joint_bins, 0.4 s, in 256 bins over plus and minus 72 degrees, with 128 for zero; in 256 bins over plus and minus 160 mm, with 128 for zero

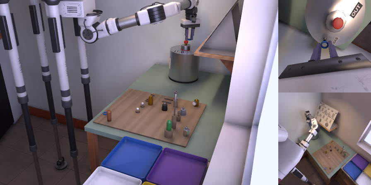R joints 4 107 -95 70 -72 91 130, 770 322 244, 0 0 -100, -91 -43 0, 25. Torso joints 666. Base. Camera 736 -1438 741, -14 88 -46, 99 16 0

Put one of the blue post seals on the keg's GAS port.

129 125 126 130 126 124 129 28 128 128 128 128
